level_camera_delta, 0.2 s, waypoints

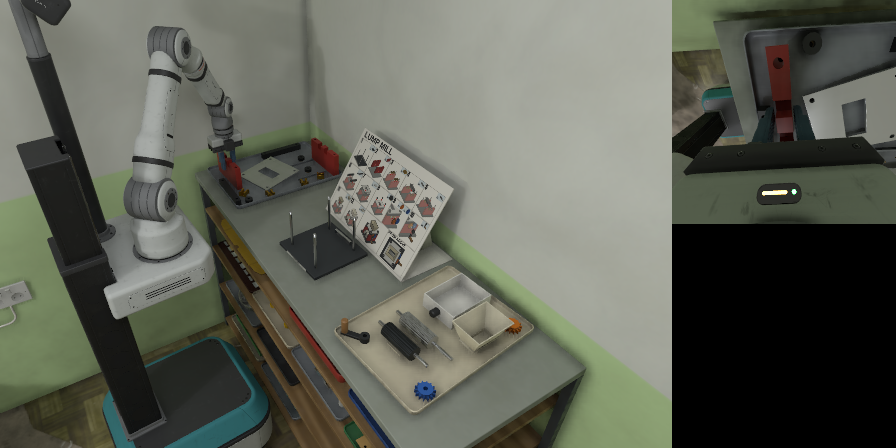R -388 952 1634, 0 100 0, 84 0 55, 27. Base. Camera 1018, 0 60 80, 100 0 0

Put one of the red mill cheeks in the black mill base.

R500500500500500500474 B500500500
